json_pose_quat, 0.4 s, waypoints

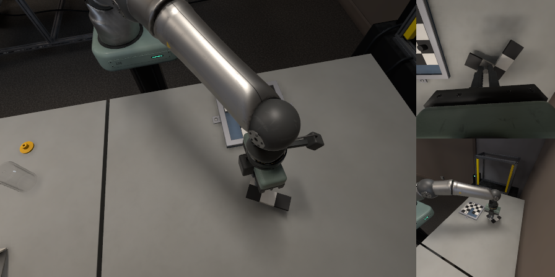R 674 330 906, 0 0 -100, 100 7 0, 11. Camera 857 225 1447, -49 2 -87, 17 98 -8
{"arm": {"position": [0.674, 0.330, 0.906], "rotation": [0.000, -0.683, -0.730, -0.001], "gripper": 0.011}}

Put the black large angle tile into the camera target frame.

{"arm": {"position": [0.581, 0.337, 0.919], "rotation": [0.000, -0.834, -0.552, 0.000], "gripper": 0.000}}
